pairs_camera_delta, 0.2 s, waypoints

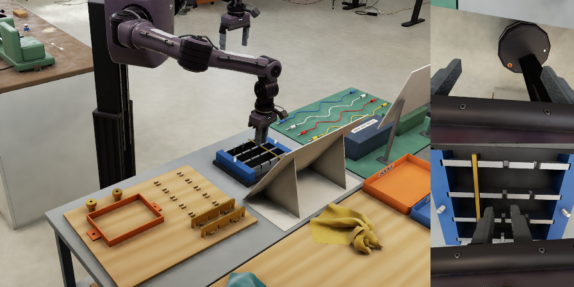R 166 -8 1668, -4 85 52, -68 36 -64, 22. L 70 -370 1733, -5 85 52, -71 34 -61, 110. Base. Camera 962, 5 -85 -52

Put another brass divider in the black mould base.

R: position x=-24 y=+22 z=-41 rotation rx=+1.0 ry=-9.4 rz=-5.4 grip=+2 | L: position x=+0 y=+1 z=-1 rotation rx=+0.1 ry=+0.0 rz=+0.0 | base forward=+0 left=+0 turn_left=+0.0
